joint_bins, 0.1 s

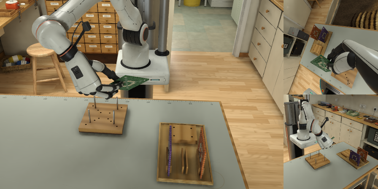R joints 24 32 71 -6 115 -48, 594 -58 237, -59 61 -53, 76 17 -63, 2, tips 21 54 176, 34 77 178, 9 77 178, -15 61 80, -31 59 73. Torso joints 455. Base. Camera 1461 37 772, -83 0 -56, 0 100 1

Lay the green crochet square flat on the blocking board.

132 128 130 127 129 137 0 128 128 128 128 128 128 128 128 128 128 128 128 128 128 128 128 128 128 128
